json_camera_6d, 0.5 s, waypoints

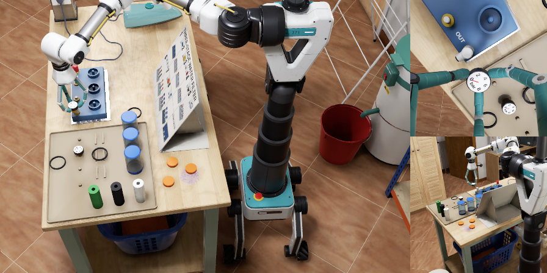R -496 -117 1913, -1 63 78, 60 63 -50, 31, tips 0 -22 198, 19 11 199, -19 12 198. Base. Camera 2414, 1 -62 -78
{"arm": {"position": [-0.496, -0.117, 1.913], "rotation": [0.802, -0.460, 0.380, 0.597, 0.630, -0.497], "gripper": 0.031, "thumb": [0.000, -0.022, 0.198], "index": [0.019, 0.011, 0.199], "middle": [-0.019, 0.012, 0.198]}, "base": [0.000, 0.000, 0.000]}

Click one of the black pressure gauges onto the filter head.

{"arm": {"position": [-0.516, -0.190, 1.997], "rotation": [0.802, -0.462, 0.377, 0.597, 0.632, -0.495], "gripper": 0.016, "thumb": [0.000, 0.002, 0.190], "index": [-0.014, -0.009, 0.183], "middle": [0.015, -0.008, 0.183]}, "base": [0.000, 0.000, 0.000]}
